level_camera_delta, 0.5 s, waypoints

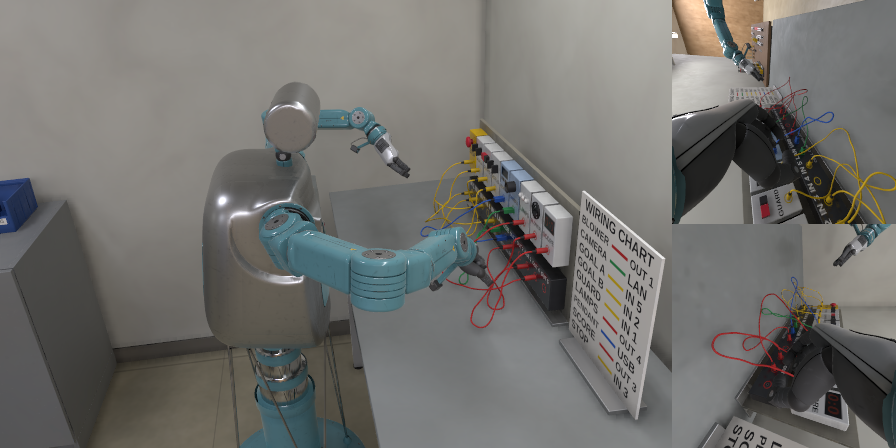R 287 757 1212, 67 74 5, -8 0 100, 11, tips 17 28 107, 18 64 108, 6 43 74. L 160 694 1729, 66 75 6, -9 0 100, 11, tips 17 -28 107, 17 -66 108, 6 -43 75. Base. Camera 921, -4 44 90, 100 9 0

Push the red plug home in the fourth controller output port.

R574562618500500499497t500502499i500499499m501500500 L500500500500500500499t500501500i500500501m500500500 B500500500
